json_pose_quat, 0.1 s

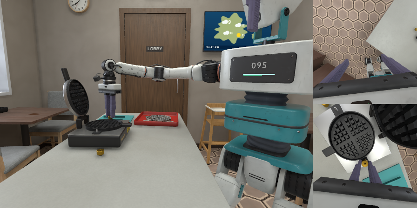R 405 -610 89, 0 0 -100, 20 -98 0, 26. L 475 157 387, 0 0 -100, 0 -100 0, 128. Base. Camera 829 217 290, -67 -73 -15, -74 67 1
{"right": {"position": [0.405, -0.610, 0.089], "rotation": [0.000, -0.995, -0.101, 0.001], "gripper": 0.026}, "left": {"position": [0.475, 0.157, 0.387], "rotation": [0.000, 1.000, 0.000, 0.001], "gripper": 0.128}, "base": [0.000, 0.000, 0.000]}

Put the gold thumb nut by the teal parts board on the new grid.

{"right": {"position": [0.406, -0.611, 0.089], "rotation": [0.000, -0.995, -0.102, 0.001], "gripper": 0.038}}
